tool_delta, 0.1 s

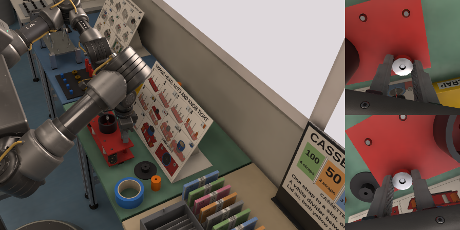R -128 959 939, 0 100 0, -31 0 95, 27. L -223 960 1104, 0 100 0, -5 0 100, 28. Camera 1064, 4 66 75, 100 -6 0

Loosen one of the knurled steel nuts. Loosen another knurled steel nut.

R500499499500500482515 L500499499500500482514
